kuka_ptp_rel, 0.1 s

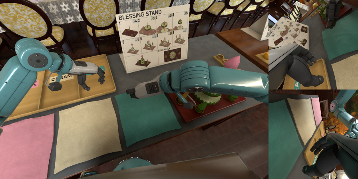R joints 64 51 -70 137 49 -53 -26, 416 -72 119, 59 9 -80, -15 99 0, 47, tips 15 16 124, 21 78 125, 5 77 125. L joints 53 36 -39 115 64 -83 -4, 475 118 121, 0 1 -100, -51 86 1, 44, tips 15 -17 124, 21 -76 125, 4 -76 125. Torso joints 264. Base. Head -8 55. Camera 157 -10 507, 57 -8 -82, -14 -99 0

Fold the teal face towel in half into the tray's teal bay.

R: PTP_REL {A1 0.07, A2 0.44, A3 -0.39, A4 -0.41, A5 3.34, A6 -0.48, A7 -0.24}
L: PTP_REL {A1 0.85, A2 -2.73, A3 -1.61, A4 -1.65, A5 -0.42, A6 0.23, A7 -0.82}
L: GRIP(43.8)
